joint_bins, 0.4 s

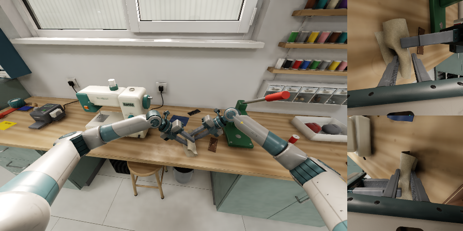R joints 57 32 -57 90 -87 69 -137, 651 -43 42, 0 71 -71, 0 -71 -71, 28. L joints 62 33 -71 105 78 -54 67, 607 -27 48, 14 -70 -70, 0 -71 71, 36. Torso joints 628. Base. Camera 142 10 587, 79 9 -61, 11 -99 0

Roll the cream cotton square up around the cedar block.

128 128 128 128 128 128 128 49 130 134 131 131 134 125 126 73 128 128 128 128
